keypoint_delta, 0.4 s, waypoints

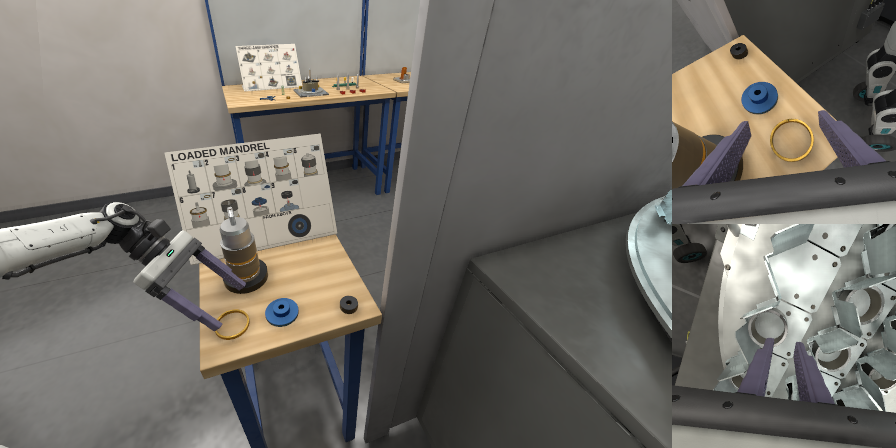R 738 271 -67, 9 100 3, 80 -9 59, 30. L -230 521 433, 69 71 -14, -20 1 -98, 98. Base. Camera 588, 0 59 81, 100 0 0

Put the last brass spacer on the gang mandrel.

R504533501502500501502499501 L500516497501498506497500489 B500500500
